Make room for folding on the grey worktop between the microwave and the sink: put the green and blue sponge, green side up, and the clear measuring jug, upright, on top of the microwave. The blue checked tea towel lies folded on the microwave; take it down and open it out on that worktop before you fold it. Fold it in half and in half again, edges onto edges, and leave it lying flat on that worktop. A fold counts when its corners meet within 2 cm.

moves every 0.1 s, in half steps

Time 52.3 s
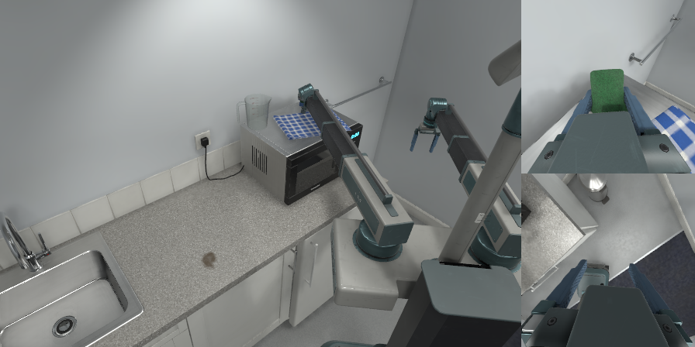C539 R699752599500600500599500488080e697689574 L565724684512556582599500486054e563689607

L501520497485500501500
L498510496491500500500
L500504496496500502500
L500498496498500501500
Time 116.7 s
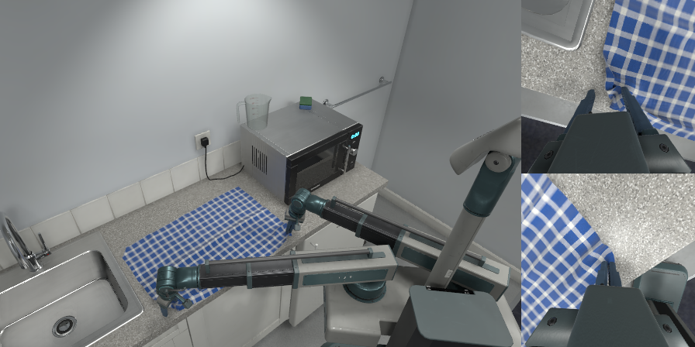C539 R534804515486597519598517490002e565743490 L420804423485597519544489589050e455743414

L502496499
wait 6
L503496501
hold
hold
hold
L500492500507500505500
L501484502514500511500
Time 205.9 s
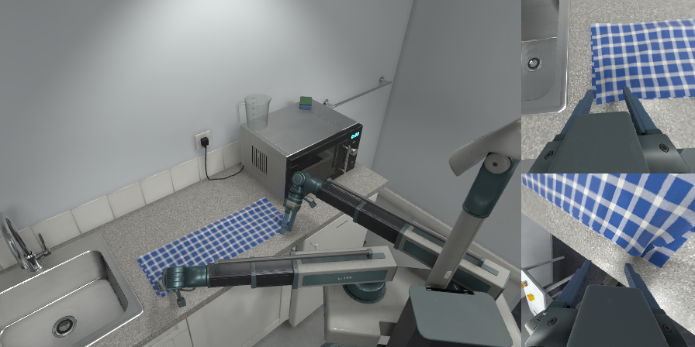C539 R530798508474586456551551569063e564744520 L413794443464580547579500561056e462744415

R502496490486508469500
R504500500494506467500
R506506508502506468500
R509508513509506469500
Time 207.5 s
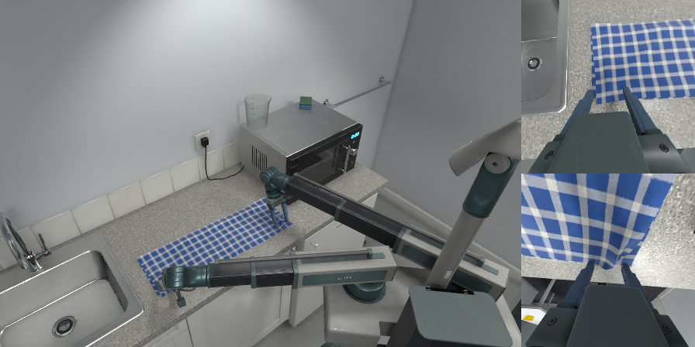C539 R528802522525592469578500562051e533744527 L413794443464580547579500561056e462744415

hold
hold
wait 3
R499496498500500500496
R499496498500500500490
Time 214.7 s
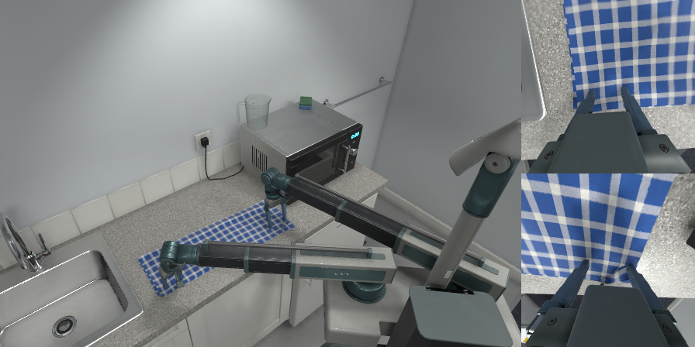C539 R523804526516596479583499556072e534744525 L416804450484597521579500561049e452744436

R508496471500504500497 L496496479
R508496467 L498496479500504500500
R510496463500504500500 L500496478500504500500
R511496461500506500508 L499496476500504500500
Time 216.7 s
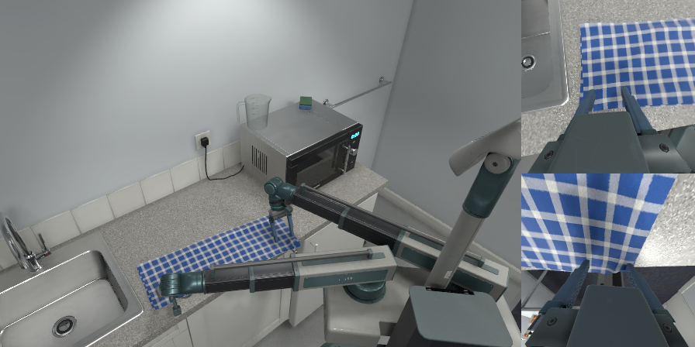C539 R529801502520592466588499548070e539744510 L415796436470583547585500553049e459744410

hold
hold
L502496499500500500500
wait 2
R503500501504500503500 L508490507504500500500
R503504501507500505500 L517484516510500502500
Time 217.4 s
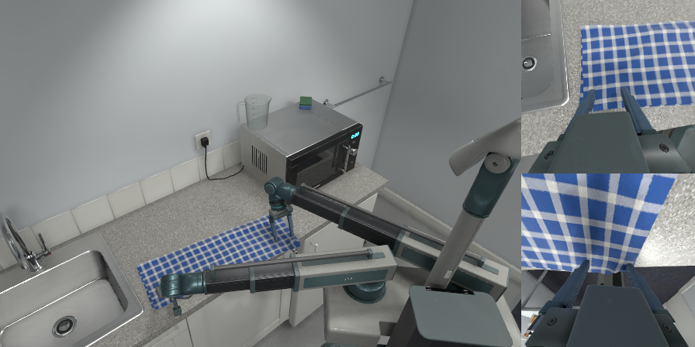C539 R529802502519592466587499548070e539743510 L416795437470582549585499553049e460743409

R502508499513500507500 L525480523514498502500
R502510499515500508500 L529476526516498501500
R502506499514500506500 L525476523516500501500
R502504499510500506500 L522480520513500500500
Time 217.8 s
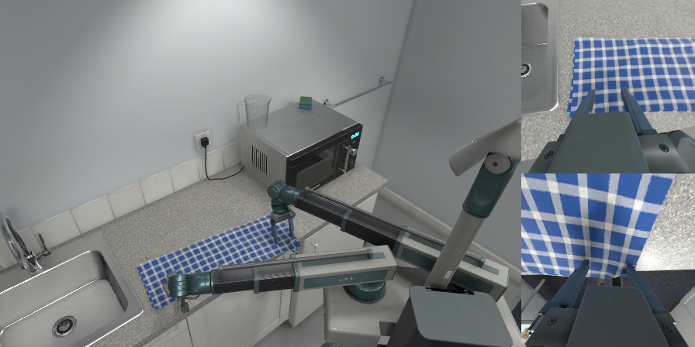C539 R529804502515596476587499548070e542744505 L421791442469576557584494553049e466744409

R499500503 L523482522512500496500
R496498506503500501500 L526482529512502494500
R496498509 L532480536514504493500
R496498509 L535478538518506491500
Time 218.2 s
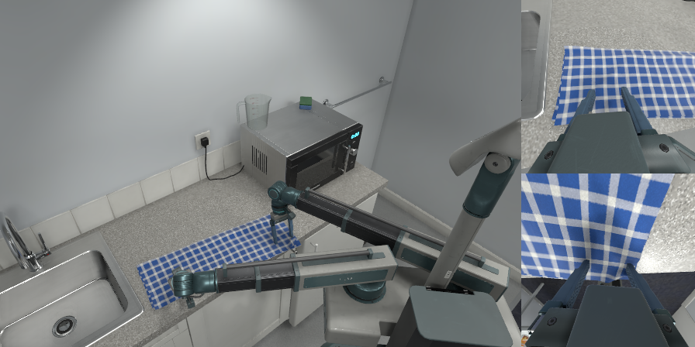C539 R528804503513597478588499548070e542743504 L426788448473571565585486551049e469743411

R497496508497500499500 L533478535515504490500
R498494505495500498500 L533482535512504489500
R501488502488500495500 L542482543513506486500
R504484498481500494497 L553478556516508483500
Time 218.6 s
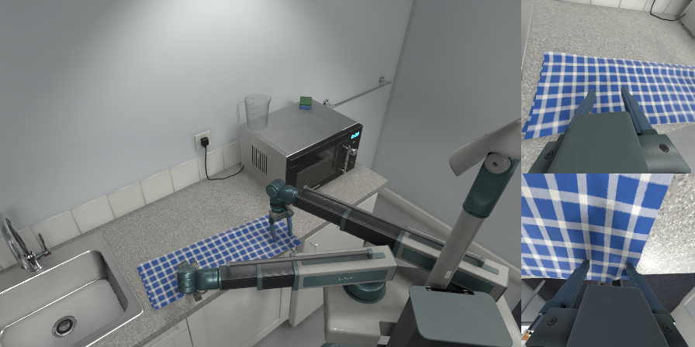C539 R528803504515595474587499548070e540743508 L434785457481566573584473546049e471743414

R508482498479500499500 L562478565514508479500
R515484495479500506491 L567480569513508478495
R521484494480498517500 L572480575511510477500
R527482491479498524486 L576478578511510477491
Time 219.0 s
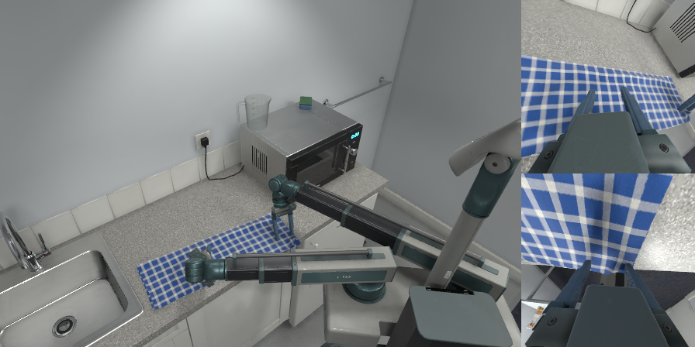C539 R530801504511591459587511548061e545744515 L448782473497560580581455537049e476744423

R529478490480500526500 L576476578509510478500
R527476491481500528495 L574476579509510478496
R528476493483500529500 L573476577509510478500
R528476493487500527500 L570474572509510478500
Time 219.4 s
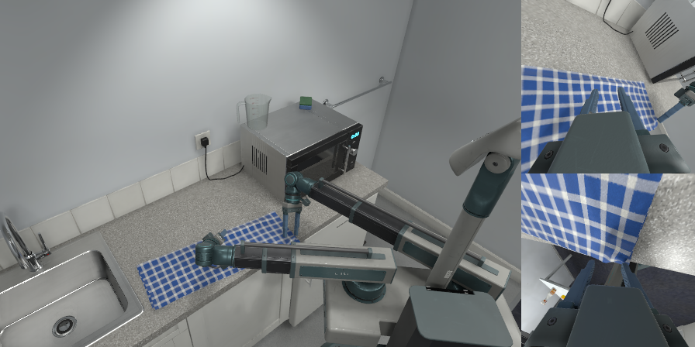C539 R536796502493584446582536545051e560743520 L464777490512553584574439528037e482743436

R527482495495502530500 L568478567505510479500
R527488500503506532500 L561482559503510483500
R528488502508508534500 L559484553503510483500
R528486502511510535497 L558484551501508484500
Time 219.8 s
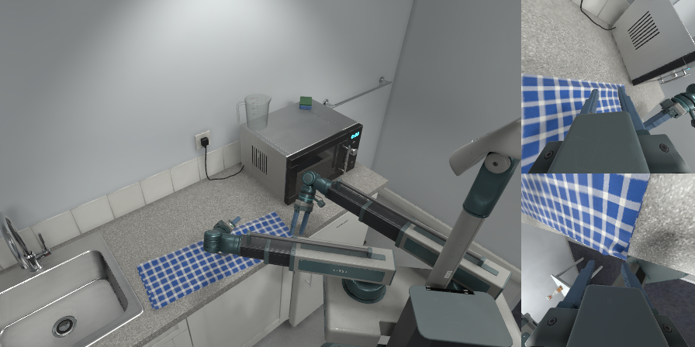C539 R541794502474580446574552543051e578743518 L476774503525549584567429521037e487743447

R529482503511510535500 L558484551501508484500
R529478503513510534500 L558484551501510484500
R529474503513510534500 L558484551501510484500
R528468502511510535496 L558482551501508484500
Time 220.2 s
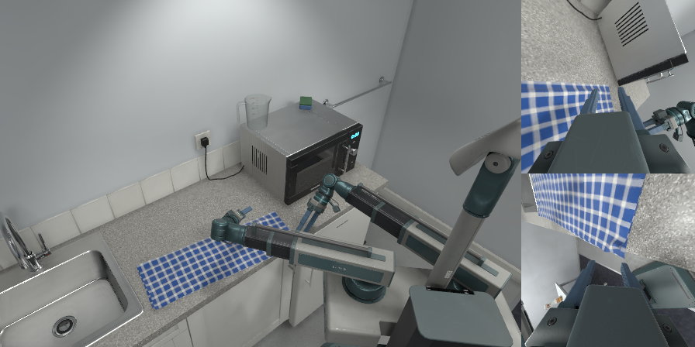C539 R548790503447573457559568543048e598743511 L490772516538544581558420517037e491743458

R529462503511510535500 L558480551501508484500
R528460502510510533500 L554480549502508486500
R523464502509508527500 L545480540503508487500
R519470502506506521500 L535484529502506490500
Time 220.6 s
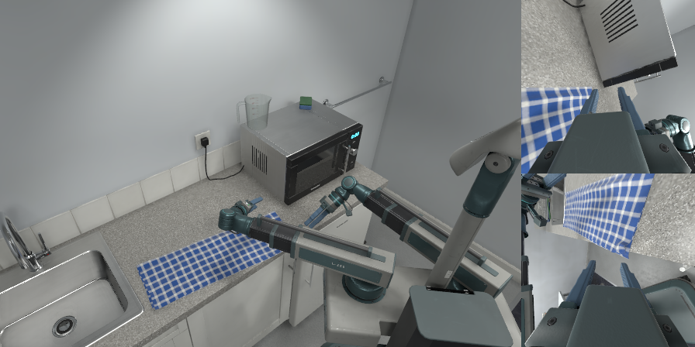C539 R553783503430562465546577545047e613743505 L500769526546540579551415513037e496743468

R509482500504502512500 L519490515
hold
L502496499500500500500
hold
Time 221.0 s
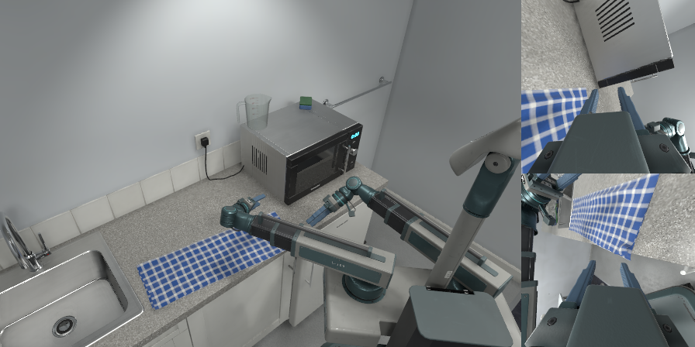C539 R554780504425558468541579546047e616743504 L504767529549537579548413512037e497743470

hold
L501496497500500500500
R504500498 L501500497
R502512499e502514499 L502512499e500514500
R502528499e500532500 L502528499e500532500
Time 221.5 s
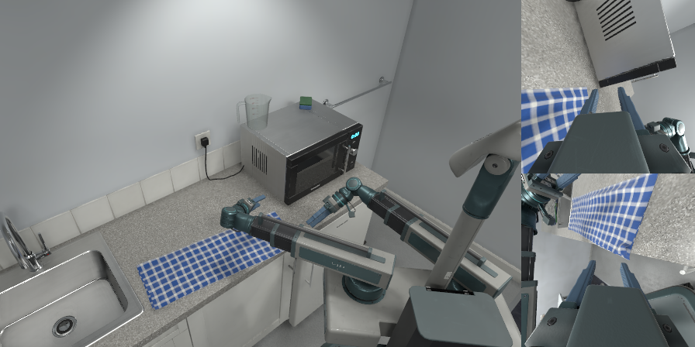C539 R554782504425558468541579546047e616745504 L504770529549538579548413512037e496745470

R502542499e499542498 L502542499e500542500
R502550499e496544497 L502550499e501544502
R502552499e496544497 L502552499e501544502
R502548499e499542498 L502548499e501542502
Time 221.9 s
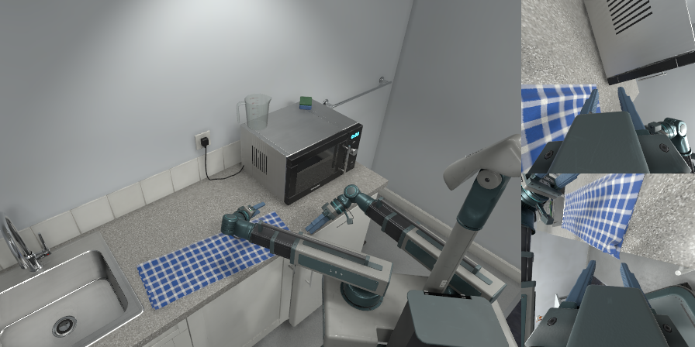C539 R554793504426559468542578546047e616754504 L504780529549539578548413513037e497754470

R502548499e499542498 L502546499e500542500
R502546499e499542498 L504544498e500542500
R502544499e499542498 L502542499e500542500
R504542498e502544499 L502542499e497544499
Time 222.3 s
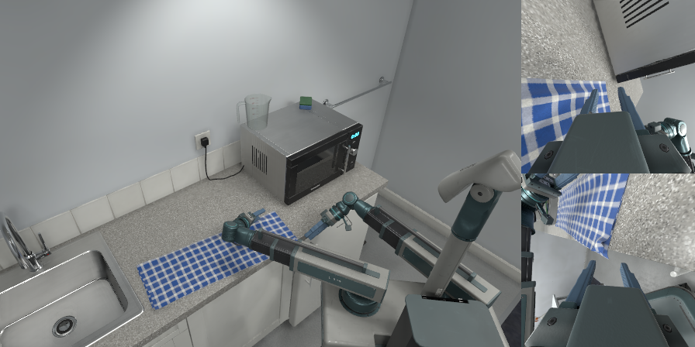C539 R554803504426559468542578546047e616764504 L504790529549539578548413513037e497764470

R502534499e504542500 L501532497e496542497
R502520499e502528499 L501518497e499528498
hold
hold
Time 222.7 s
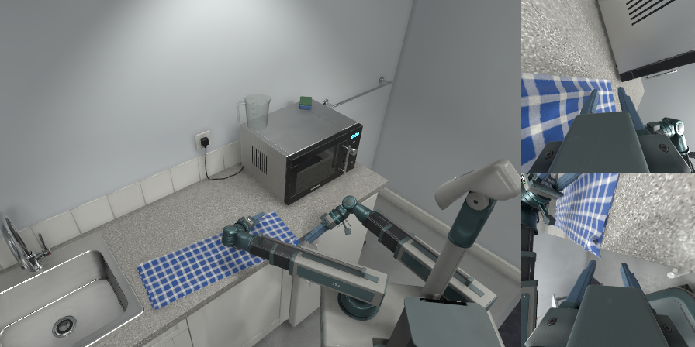C539 R554807504425558468541579546047e616770504 L504794529549537579548413512037e496770470

hold
hold
L511498495493498490497
R502496499497500499503 L517500489484496477491
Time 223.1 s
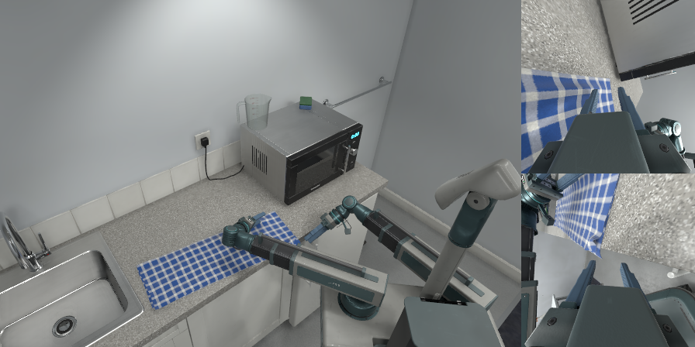C539 R554807504425558468541579546047e616770504 L504794529550538578545412514037e497770470

R504496500 L523500484475494468500
R505498502495500498505 L528500479468492460485
R505498502494500496500 L531500477465492457500
R505498502495500498500 L530500480465492457492
